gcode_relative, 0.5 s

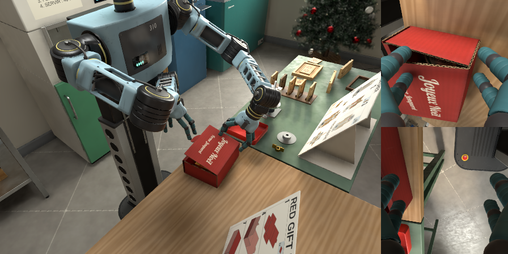R 208 16 911, 12 0 -99, -99 -3 -12, 104, tips 19 -60 131, 19 60 131, -19 60 131, -19 -60 131. L 411 93 903, -40 -22 -89, 91 2 -41, 75, tips 18 46 131, 19 -46 131, -19 -50 130, -19 46 131. Base. Camera 718 -563 1578, -47 60 -65, 82 57 -6

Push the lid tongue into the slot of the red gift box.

T1 G91 G1 X5.7 Y-1.3 Z8.8 A0.3 B0.5 C0.5 S104.0
T2 G91 G1 X-4.3 Y0.2 Z-1.2 A-0.2 B-1.0 C0.6 S75.5
T2 M100 (middle) 0.0 4.1 -0.6
